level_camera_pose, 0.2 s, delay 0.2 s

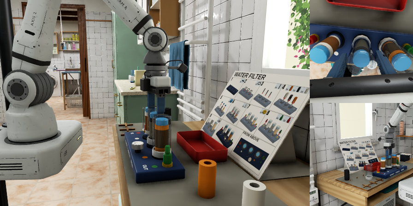R 2 167 715, -1 100 1, 39 1 -92, 60. Base. Camera 309, 0 18 98, 100 0 0
R501542429499600501539501408060 B500500500

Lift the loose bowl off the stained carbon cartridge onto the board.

R501542429499600500535500406042
